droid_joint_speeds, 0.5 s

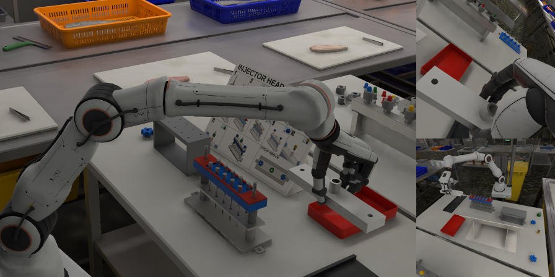R joints 50 27 61 5 74 -66, 589 -468 1080, 1 -1 -100, 98 -18 1, 50, tips 22 30 176, 34 101 178, 9 101 178, -14 60 79, -31 60 72. Torso joints 401. Base. Camera -441 -1088 1811, 63 63 -46, 72 -69 4

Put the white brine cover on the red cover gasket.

[-0.15, -0.39, 0.54, 0.04, -0.24, 0.17, 0.74, 0.000, 0.000, 0.000, 0.000, 0.000, 0.000, 0.000, 0.000, 0.000, 0.000, 0.000, 0.000, 0.000, 0.000, 0.000, 0.000, 0.000, 0.000, 0.000]
